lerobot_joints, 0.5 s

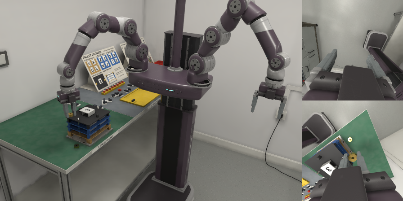R joints 17 30 35 79 0 36 -85, 472 -313 203, 1 0 -100, 93 -38 1, 27. L joints 72 24 -2 118 0 41 -72, 174 529 323, 0 0 -100, 0 -100 0, 94. Torso joints 847. Base. Camera 1266 546 817, -80 -42 -43, -48 88 4
{"right_j1.pos": 16.9, "right_j2.pos": 30.1, "right_j3.pos": 34.7, "right_j4.pos": 78.6, "right_j5.pos": -0.1, "right_j6.pos": 36.0, "right_j7.pos": -84.7, "right_grip.pos": 28, "left_j1.pos": 71.6, "left_j2.pos": 23.9, "left_j3.pos": -2.4, "left_j4.pos": 117.8, "left_j5.pos": 0.0, "left_j6.pos": 40.8, "left_j7.pos": -71.6, "left_grip.pos": 100, "t1.pos": 846.8, "forward.pos": 0.0, "left.pos": 0.0, "turn_left.pos": 0.0}

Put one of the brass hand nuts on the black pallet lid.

{"right_j1.pos": 22.0, "right_j2.pos": 22.2, "right_j3.pos": 40.5, "right_j4.pos": 89.1, "right_j5.pos": -0.3, "right_j6.pos": 27.9, "right_j7.pos": -100.1, "right_grip.pos": 0, "left_j1.pos": 71.5, "left_j2.pos": 24.0, "left_j3.pos": -2.4, "left_j4.pos": 117.7, "left_j5.pos": 0.0, "left_j6.pos": 40.8, "left_j7.pos": -71.5, "left_grip.pos": 100, "t1.pos": 846.8, "forward.pos": 0.2, "left.pos": 0.0, "turn_left.pos": 0.0}
